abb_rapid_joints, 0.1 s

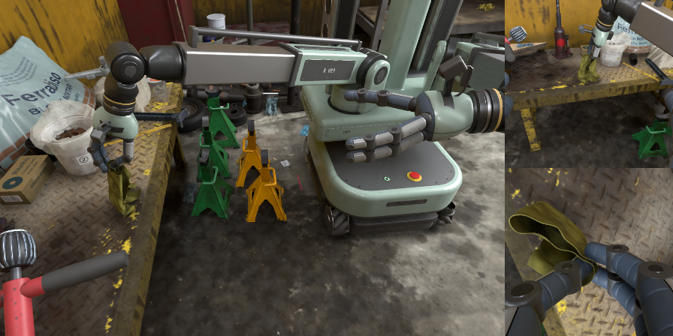R joints 62 106 260 -6 -81 38, 383 -849 578, 10 -41 -91, -20 -90 39, 0, tips 0 -5 146, 12 5 147, -12 6 148. L joints -29 106 244 76 -81 19, 540 -370 759, -27 -95 -18, -96 28 0, 126, tips 0 75 145, 12 -74 147, -12 -74 147. Torso joints 106. Camera 916 -546 1024, -73 3 -68, 8 100 -4
T_ROB_R: MoveAbsJ [61.8,105.7,260.3,-6.2,-81.4,37.9], vmax, fine, tool0;
T_ROB_R: g_MoveTo 0.0;
T_ROB_R: Set_thumb [0.0,-4.7,146.3];
T_ROB_R: Set_index [11.5,4.8,147.1];
T_ROB_R: Set_middle [-11.5,6.4,148.2];
T_ROB_L: MoveAbsJ [-29.0,106.4,243.6,76.5,-80.8,18.6], vmax, fine, tool0;
T_ROB_L: g_MoveTo 126.1;
T_ROB_L: Set_thumb [0.0,75.1,145.5];
T_ROB_L: Set_index [11.5,-74.1,146.5];
T_ROB_L: Set_middle [-11.5,-74.1,146.5];
Set_torso [106.1];

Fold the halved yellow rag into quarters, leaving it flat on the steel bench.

T_ROB_R: MoveAbsJ [62.1,104.2,262.8,-8.0,-78.4,37.6], vmax, fine, tool0;
T_ROB_R: Set_thumb [0.0,18.9,132.7];
T_ROB_R: Set_index [11.5,-13.5,137.5];
T_ROB_R: Set_middle [-11.5,-13.8,137.8];
